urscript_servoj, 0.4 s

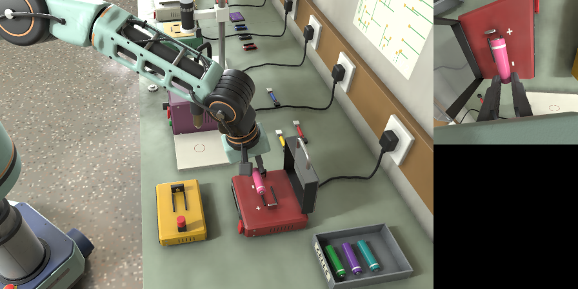R joints -34 74 -22 43 32 53 58, 753 376 86, 19 19 -96, -68 -68 -27, 16. Torso joints 178. Camera 987 -93 691, -42 57 -70, 81 58 -1
servoj([-0.5872, 1.2834, -0.3866, 0.7509, 0.5664, 0.9194, 1.0062])
rq_move(203)
set_torso([0.178])

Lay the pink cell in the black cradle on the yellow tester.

servoj([-0.6191, 1.1341, -0.3854, 1.0441, 0.5483, 0.8675, 0.9348])
rq_move(215)
